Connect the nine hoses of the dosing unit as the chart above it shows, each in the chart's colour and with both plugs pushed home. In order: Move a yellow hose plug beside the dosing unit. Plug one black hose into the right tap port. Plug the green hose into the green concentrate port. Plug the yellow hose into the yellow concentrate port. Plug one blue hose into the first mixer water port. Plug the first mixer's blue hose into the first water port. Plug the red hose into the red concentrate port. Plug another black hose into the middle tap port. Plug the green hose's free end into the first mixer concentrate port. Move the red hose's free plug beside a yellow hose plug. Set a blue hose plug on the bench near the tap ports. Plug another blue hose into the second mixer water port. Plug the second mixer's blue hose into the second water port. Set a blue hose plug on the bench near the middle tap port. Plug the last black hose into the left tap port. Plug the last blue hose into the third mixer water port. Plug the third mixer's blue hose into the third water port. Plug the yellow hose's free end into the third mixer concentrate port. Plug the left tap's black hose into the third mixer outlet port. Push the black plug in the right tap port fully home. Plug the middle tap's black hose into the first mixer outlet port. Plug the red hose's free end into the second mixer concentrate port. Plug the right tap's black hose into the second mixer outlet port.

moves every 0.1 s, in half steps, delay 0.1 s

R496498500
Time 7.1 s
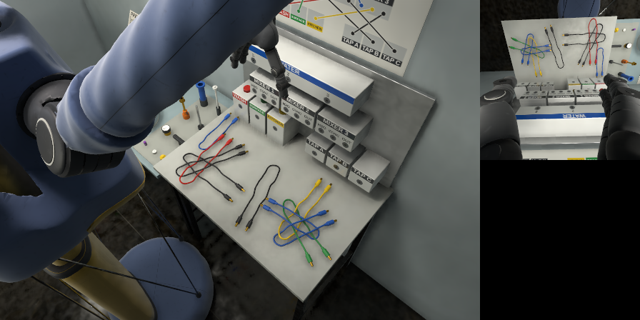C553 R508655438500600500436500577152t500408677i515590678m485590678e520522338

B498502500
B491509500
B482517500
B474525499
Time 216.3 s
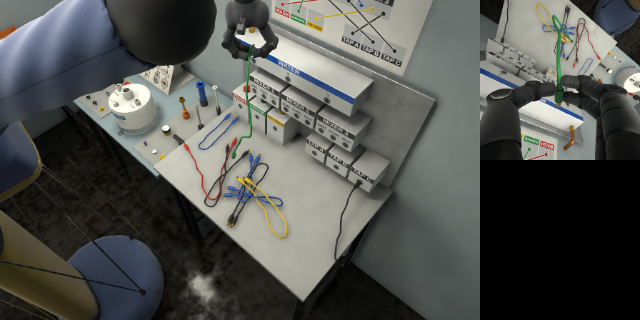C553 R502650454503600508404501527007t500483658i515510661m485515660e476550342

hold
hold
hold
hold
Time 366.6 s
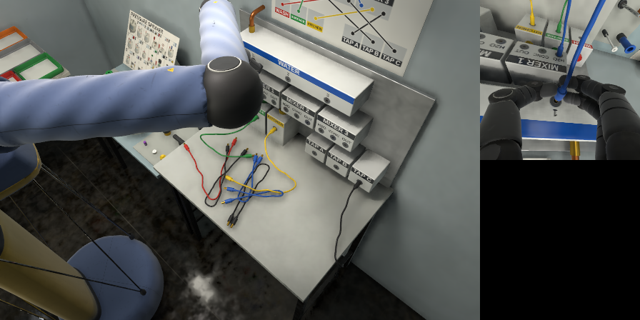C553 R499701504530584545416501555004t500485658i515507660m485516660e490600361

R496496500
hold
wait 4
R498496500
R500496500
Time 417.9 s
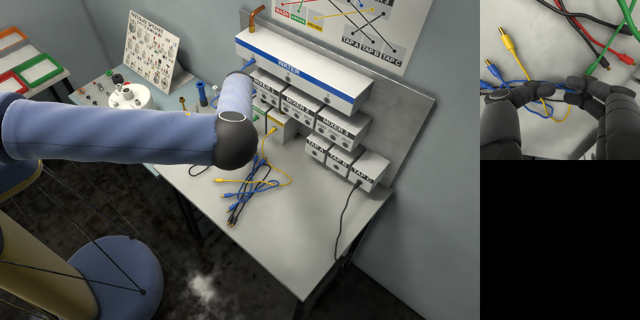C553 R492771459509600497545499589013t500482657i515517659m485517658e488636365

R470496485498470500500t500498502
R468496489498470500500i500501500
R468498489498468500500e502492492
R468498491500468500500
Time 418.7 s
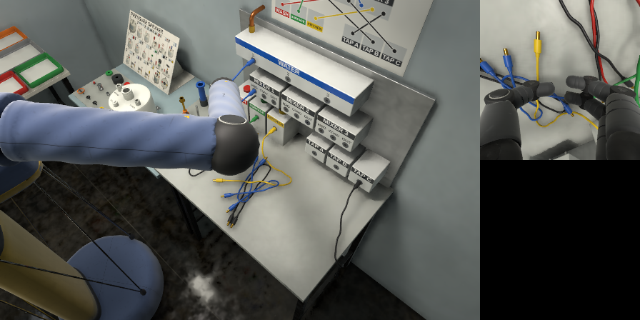C553 R480772454509600500500500600016t500480659i515519660m485519660e488633361

R468498499500468500500e500494500
R468500503500470500500
R468498505500470500500
R466502509500468502500
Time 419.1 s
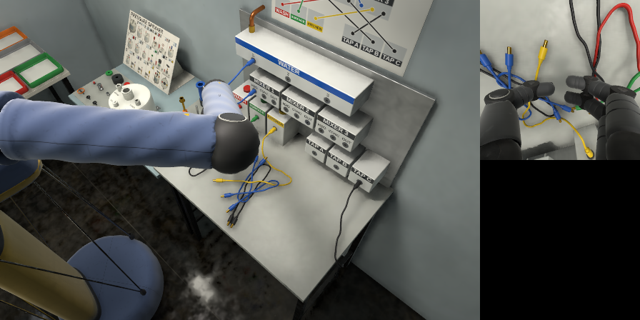C553 R474772454509600502477500597016t500480659i515519660m485519660e488632361

R468502515500468500500
R468504519500468500500
R468504521500470500500
R468506523500470500500e501502528
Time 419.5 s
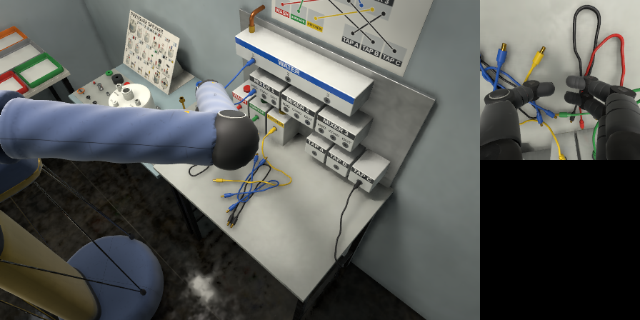C553 R468773457508600504455500589016t500480659i515519660m485519660e488633363

R469506527500470500500
R473504527500472500500
R478502520500478500500
R482504514500484500500
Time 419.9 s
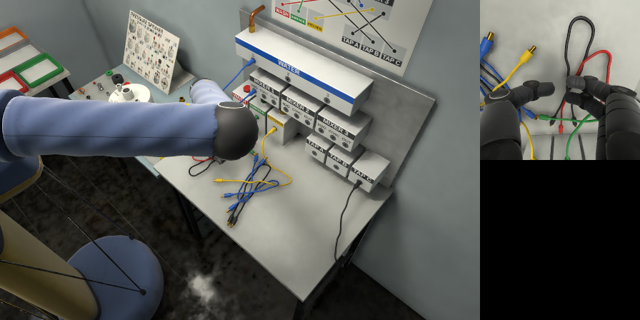C553 R462775462507600506437500578016t500480659i515519660m485519660e488633370

R486502508500488500500
R490500504
hold
hold
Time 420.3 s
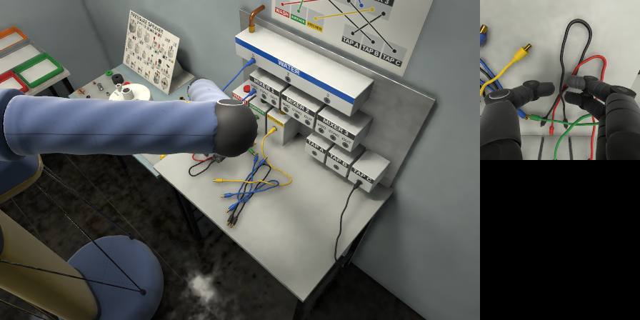C553 R460776464506600506432500573016t500480659i515519660m485519660e488634372

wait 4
R498500500
R496504500500498502500
R496506500498498504500
R494508500498498504500
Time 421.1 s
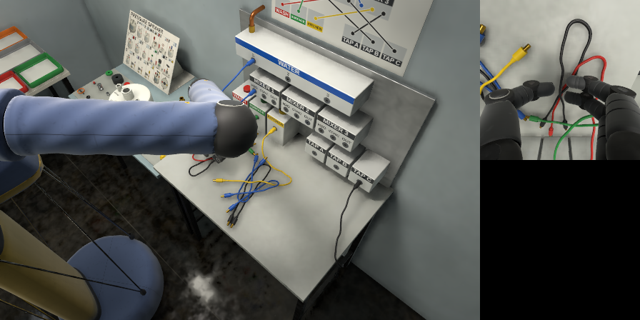C553 R460776464505600506432499573016t500480659i515519660m485519660e488634372

R494508500498498504500
R494510500500498504500
R494508500500498504500
R494508498
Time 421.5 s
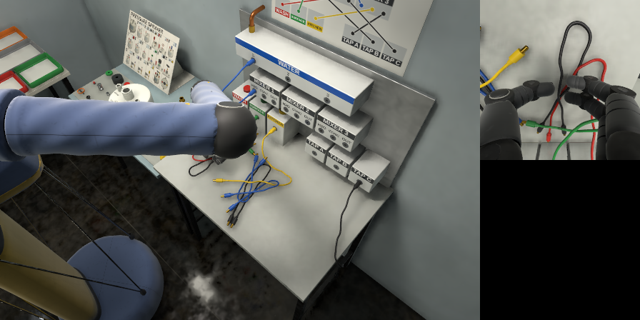C553 R459779464502600505431498572016t500480659i515519660m485519660e487636373

R494508498498498502500
R494508498498496504500
R494508500e498502506
R494508500500498502500
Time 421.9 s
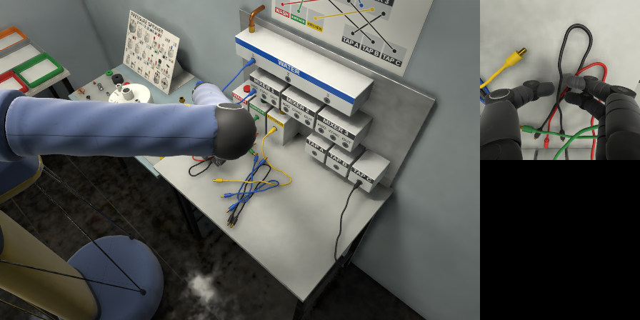C553 R458781464499600504429496571016t500480659i515519660m485519660e487637373

R496508500500498502500
R496508500
R494508500498500502500
R494510500498500502500
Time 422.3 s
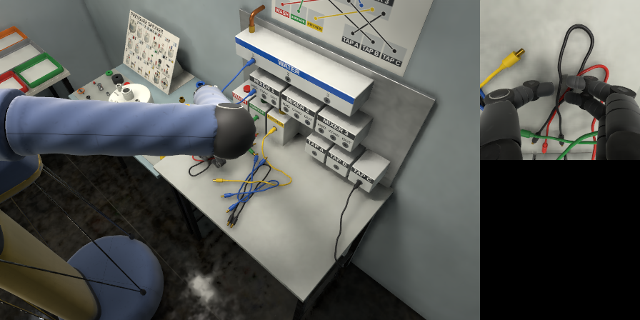C553 R458784464498600504429496570016t500480659i515519660m485519660e487638374

R496510502
R498508500
R498508500
R498510500
